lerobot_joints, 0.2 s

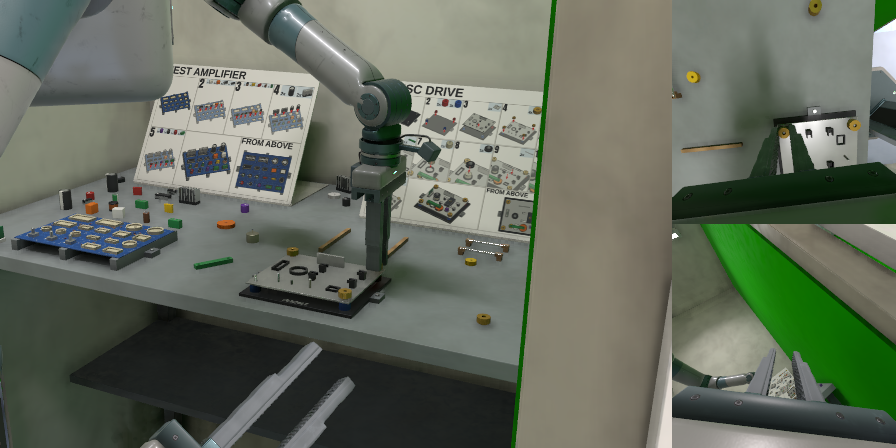R joints -39 37 -36 99 23 74 -148, 221 -215 170, 81 36 46, 59 -43 -69, 30. L joints 66 54 -104 104 66 -62 -164, 500 338 41, -1 0 -100, -67 -74 0, 19. Torso joints 929. Base. Camera 23 -802 512, 32 89 -31, 94 -33 1
{"right_j1.pos": -39.4, "right_j2.pos": 36.8, "right_j3.pos": -36.2, "right_j4.pos": 99.0, "right_j5.pos": 23.4, "right_j6.pos": 74.2, "right_j7.pos": -148.4, "right_grip.pos": 24, "left_j1.pos": 65.9, "left_j2.pos": 53.7, "left_j3.pos": -104.5, "left_j4.pos": 103.5, "left_j5.pos": 65.8, "left_j6.pos": -62.0, "left_j7.pos": -164.3, "left_grip.pos": 15, "t1.pos": 929.1, "forward.pos": 0.0, "left.pos": 0.0, "turn_left.pos": 0.0}

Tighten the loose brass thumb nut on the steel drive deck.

{"right_j1.pos": -39.4, "right_j2.pos": 36.8, "right_j3.pos": -36.2, "right_j4.pos": 98.9, "right_j5.pos": 23.4, "right_j6.pos": 74.2, "right_j7.pos": -148.3, "right_grip.pos": 24, "left_j1.pos": 64.6, "left_j2.pos": 53.9, "left_j3.pos": -102.4, "left_j4.pos": 103.3, "left_j5.pos": 65.8, "left_j6.pos": -63.0, "left_j7.pos": -151.0, "left_grip.pos": 26, "t1.pos": 929.2, "forward.pos": -0.1, "left.pos": 0.1, "turn_left.pos": 0.0}
